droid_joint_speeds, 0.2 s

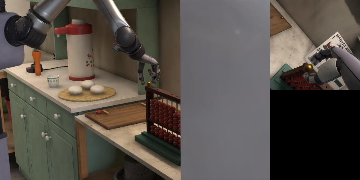R joints 152 29 -70 107 -94 42 65, 279 -560 235, 0 0 -100, 91 -42 0, 33, tips 13 17 105, 20 63 106, 6 62 106, -8 34 55. Torso joints 829. Base. Camera -1053 -1510 628, 77 59 -25, 60 -80 -3

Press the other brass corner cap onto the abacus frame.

[0.02, -0.06, -0.02, 0.00, -0.07, 0.02, 0.10, 0.60, 0.000, 0.000, 0.000, 0.000, -0.005, 0.000, 0.000, 0.000, 0.000, 0.000, 0.000, 0.000, 0.001, 0.000, 0.000, 0.00]
